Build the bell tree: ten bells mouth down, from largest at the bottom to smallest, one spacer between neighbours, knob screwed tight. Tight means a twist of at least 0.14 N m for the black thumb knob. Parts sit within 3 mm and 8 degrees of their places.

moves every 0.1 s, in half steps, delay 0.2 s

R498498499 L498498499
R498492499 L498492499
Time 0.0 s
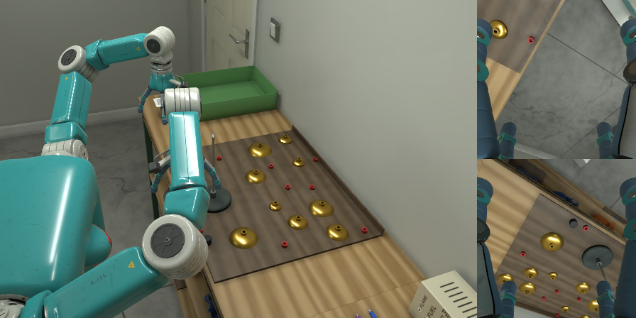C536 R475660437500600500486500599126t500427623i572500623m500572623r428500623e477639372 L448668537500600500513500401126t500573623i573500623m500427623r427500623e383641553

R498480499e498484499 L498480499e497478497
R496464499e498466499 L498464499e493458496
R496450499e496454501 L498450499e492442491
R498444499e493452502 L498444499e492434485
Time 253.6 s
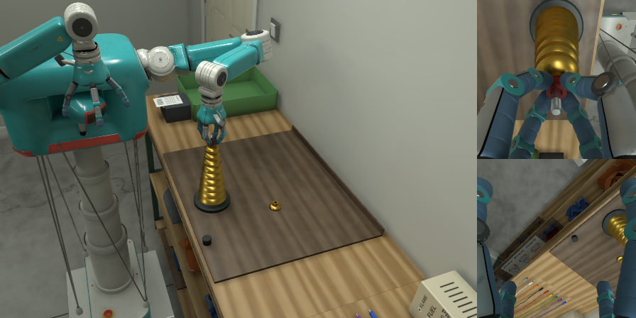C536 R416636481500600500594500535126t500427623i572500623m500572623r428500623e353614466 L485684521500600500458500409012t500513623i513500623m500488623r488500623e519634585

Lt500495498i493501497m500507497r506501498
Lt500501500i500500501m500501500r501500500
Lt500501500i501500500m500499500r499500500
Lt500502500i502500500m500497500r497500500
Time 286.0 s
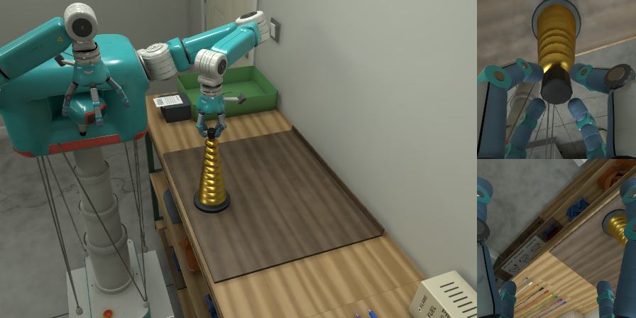C536 R416636481500600500594500535126t500427623i572500623m500572623r428500623e353614466 L485675520500600500580500440036t500525623i524500623m500475623r475500623e515620586

L499496502500390500500
L499496502500390500500
L499496502500392500500
L500498500500398500500
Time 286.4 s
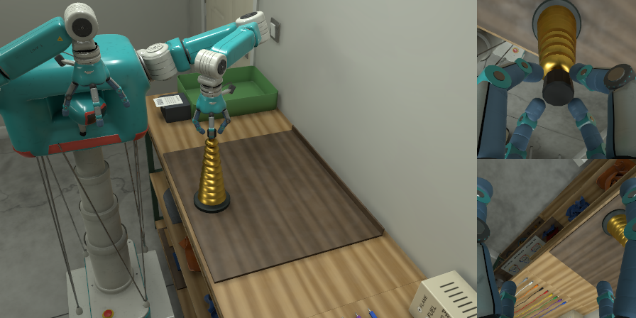C536 R416636481500600500594500535126t500427623i572500623m500572623r428500623e353614466 L485675520500600500599500517036t500525623i524500623m500475623r475500623e515621586

L500498500500436500500
L498496501500476500500
hold
L499496502
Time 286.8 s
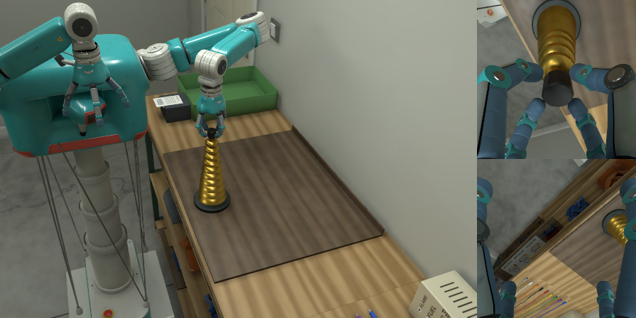C536 R416636481500600500594500535126t500427623i572500623m500572623r428500623e353614466 L485675520501600500573500569036t500525623i524500623m500475623r475500623e515621586

Lt500496500i496500500m500504500r505500500
Lt500495500m500505500r506500500
Lt500495500i496500500m500505500r506500500
Lt500495500i495500500m500505500r506500500
Lt500495500m500505500r501500499
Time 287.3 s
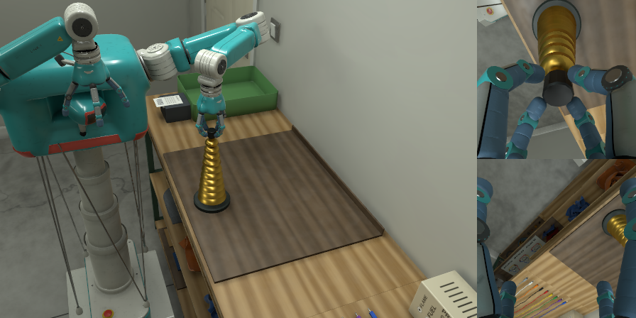C536 R416636481500600500594500535126t500427623i572500623m500572623r428500623e353614466 L485675520500600500572500569030t500522623i522500623m500478623r478500624e515621586

Lt500500499i495500500m500505500
L498498501500508500500t500501499i497500500m500500499
L498498501500546500500t500493498i494500498m500507497r510500497
L499498502500586500500t500489496i490500495m500512494r515500494
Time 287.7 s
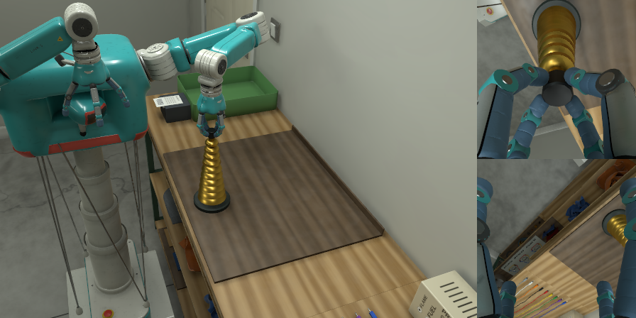C536 R416636481500600500594500535126t500427623i572500623m500572623r428500623e353614466 L485675520501600500572500569024t500519624i518500623m500481624r480500624e515621586

L499496502500606500500i490500494r515500494e499494504
L499496502500610500500t500489495i488500494m500513494r515500494
L498498499500610500500
L498498499500610500500
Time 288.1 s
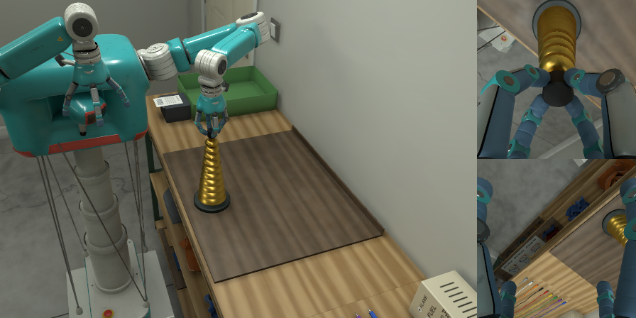C536 R416636481500600500594500535126t500427623i572500623m500572623r428500623e353614466 L485675520500600500597500523022t500518624i517500623m500482623r481500623e515620586

L498496501500610500500t500488494i486500493m500515493r516500492
L498496501500610500500t500487494i485500492m500516492r518500492
L498498501500610500500
L498496501500610500500
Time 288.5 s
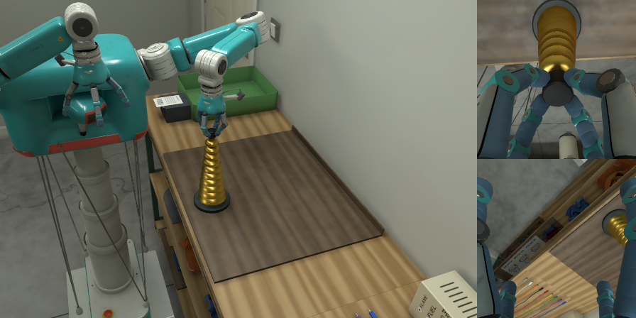C536 R416636482500600500594500535126t500427623i572500623m500572623r428500623e353614466 L485675520500600500583500444022t500518623i517500623m500483623r482500623e515621586

L496496501500610500500
L496498501500610500500
L496498501500610500500
L496498501500610500500e498496499
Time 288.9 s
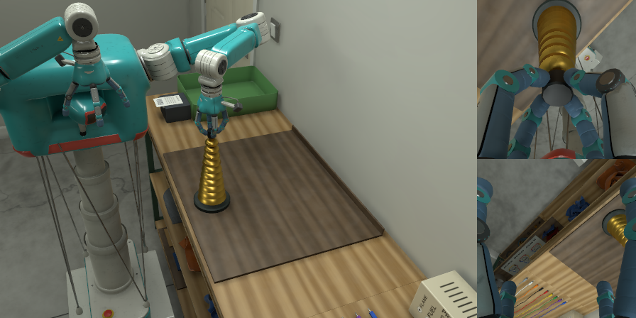C536 R416636481500600500594500535126t500427623i572500623m500572623r428500623e353614466 L485676520500600500516500401022t500518623i517500623m500483623r482500623e515621586

L496498501500610500500
L496496501500610500500
L496498501500610500500
L495498503500610500500
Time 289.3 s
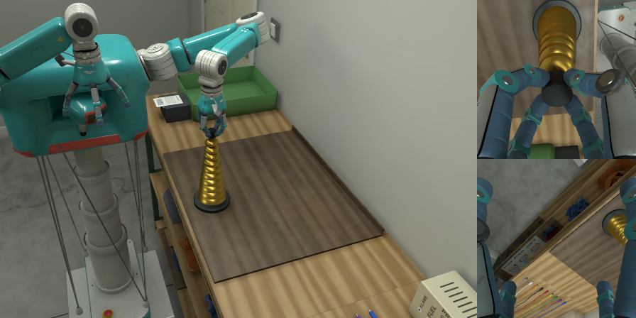C536 R416636481500600500594500535126t500427623i572500623m500572623r428500623e353614466 L485676520500600500439500421022t500518623i517500623m500483623r482500623e515621586

L495496503500610500500
L495498503502610501500
L495498503502610501500
L497496503500610500500
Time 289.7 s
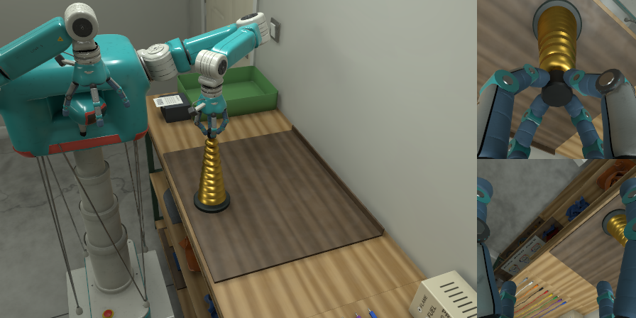C536 R416636481500600500594500535126t500427623i572500623m500572623r428500623e353614466 L485676520500600500400500490022t500518623i517500623m500482623r482500624e515621587

L497496503500610500500e499496502
L497496503500608500500
L497496503500610500500
L497496503500610500500
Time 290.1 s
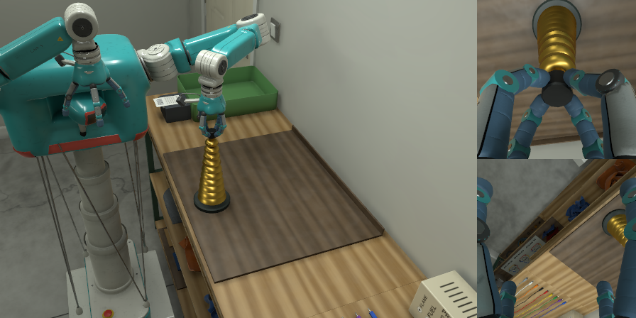C536 R416636481500600500594500535126t500427623i572500623m500572623r428500623e353614466 L485676520500600500425500566022t500518623i517500623m500482623r482500624e515622586

L497496503500610500500
L497496503500602500500
L497496503500564500500
L497496503500524500500
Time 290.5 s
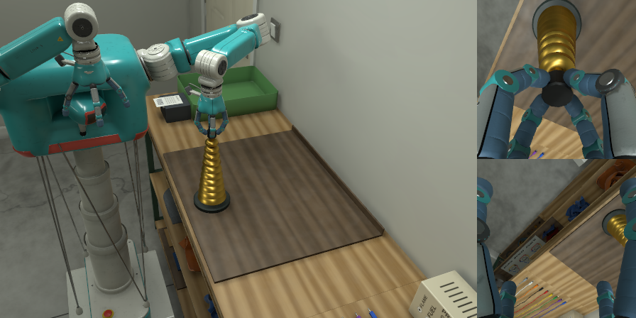C536 R416636481500600500594500535126t500427623i572500623m500572623r428500623e353614466 L485676520500600500497500600022t500518623i517500622m500483623r482500624e515622586

hold
Li485501493r518501491
Lt500490495i488501494m500513494r514501493
Lt500497498i496500498m500504498r505500498
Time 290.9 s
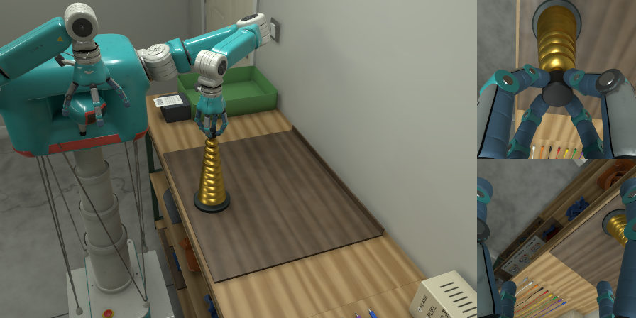C536 R416636481500600500594500535126t500427623i572500623m500572623r428500623e353614466 L485676520500600500526500597023t500519623i517500623m500482623r481500624e515622586

Lt500501500i501500500m500499500r499500500
Lt500502500i502500500m500498500r498500500
Lt500503500i503500500m500497500r497500500
Lt500504500i504500500m500496500r497500500
Lt500505500i505500500m500495500r495500499
Lt500503500r497500499
Lm500498500
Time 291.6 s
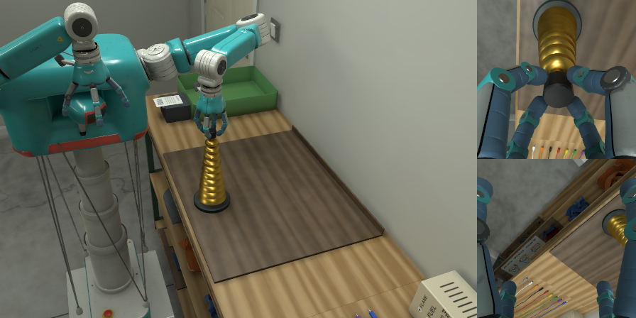C536 R416636481500600500594500535126t500427623i572500623m500572623r428500623e353614466 L485676520500600500525500597031t500523623i521500623m500478623r477500624e515622586

Li502500501
L499496502500492500500
L500496500500454500500
L502496501500414500500r501500500
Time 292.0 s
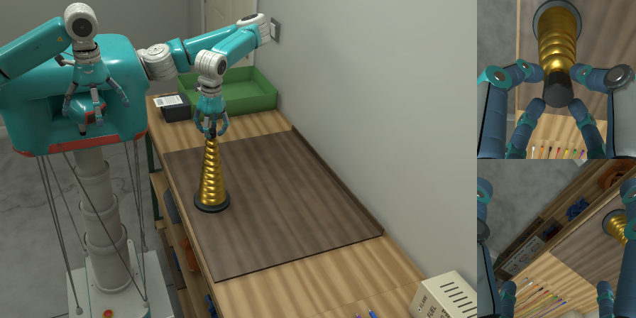C536 R416636481500600500594500535126t500427623i572500623m500572623r428500623e353614466 L485676520500600500525500597036t500525623i524500623m500475623r475500623e515622586

L501496502500396500500
L501496502500392500500e497492503
L499496502500390500500
L499496502500390500500
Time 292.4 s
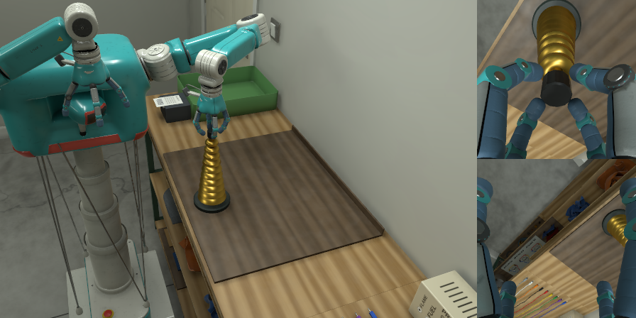C536 R416636481500600500594500535126t500427623i572500623m500572623r428500623e353614466 L485676520500600500463500593036t500525623i525500624m500475623r475500623e515622586

L499498502500390500500
L499496502500390500500
L498496501500390500500
L498496501500390500500
